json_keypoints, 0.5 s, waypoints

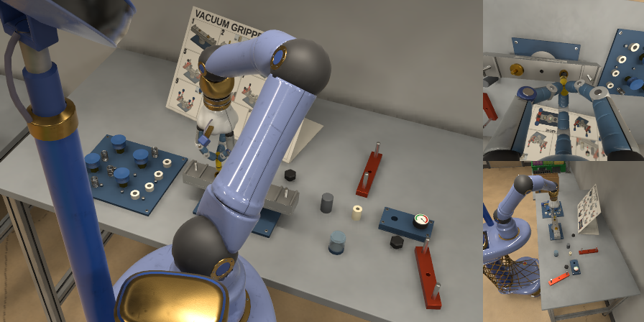R 456 41 165, 0 0 -100, 64 77 0, 7, tips 0 -10 145, 11 6 146, -11 6 146. Base. Camera -602 -137 1145, 73 9 -68, 13 -99 1
{"arm": {"points": [456.3, 40.8, 284.8, 447.8, 30.3, 164.9, 464.9, 50.9, 164.8], "thumb": [0.0, -9.8, 145.1], "index": [10.5, 5.7, 145.7], "middle": [-10.6, 6.2, 145.7]}, "base": [0.0, 0.0, 0.000]}

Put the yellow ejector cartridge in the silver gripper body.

{"arm": {"points": [453.2, 38.2, 273.8, 441.8, 24.9, 153.4, 467.8, 56.4, 154.3], "thumb": [0.0, 12.1, 131.2], "index": [-19.4, -9.3, 120.8], "middle": [19.3, -10.0, 121.7]}}
